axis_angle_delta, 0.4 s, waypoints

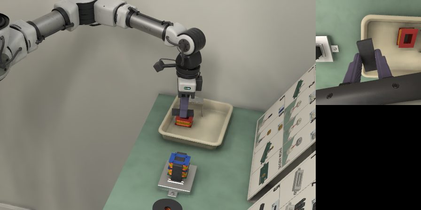R 776 -105 117, 0 0 -100, 39 92 0, 26. Camera 150 -1298 921, 36 78 -51, 92 -37 7

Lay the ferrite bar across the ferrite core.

position: -3.0 -6.1 1.3; rotation: 0.00 0.00 1.00 26.0; gripper: 1.9
